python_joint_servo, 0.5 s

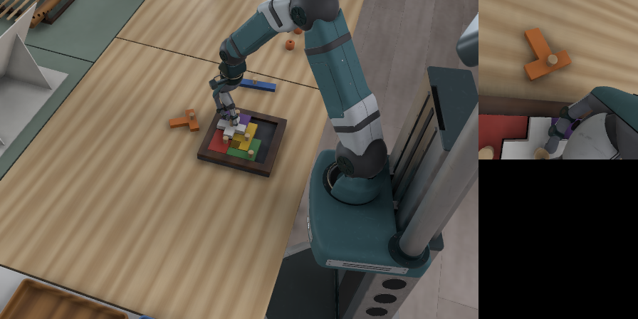R joints 43 31 113 33 5, 383 -281 51, -36 42 -83, 55 -62 -55, 9, tips 21 16 126, 20 40 114, 5 40 64. Torso joints 575. Base. Camera 297 764 1151, 3 -63 -78, -99 -10 4
arm.servo_j([0.759, 0.538, 1.968, 0.577, 0.089])
arm.gripper.move(0.009)
arm.move_thumb(0.021, 0.016, 0.126)
arm.move_index(0.020, 0.040, 0.114)
arm.move_middle(0.005, 0.040, 0.064)
torso.move(0.575)
base.move(0.000, 0.000, 0.000)

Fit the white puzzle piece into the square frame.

arm.servo_j([0.761, 0.546, 1.969, 0.567, 0.087])
arm.gripper.move(0.000)
arm.move_thumb(0.022, 0.025, 0.125)
arm.move_index(0.018, 0.035, 0.110)
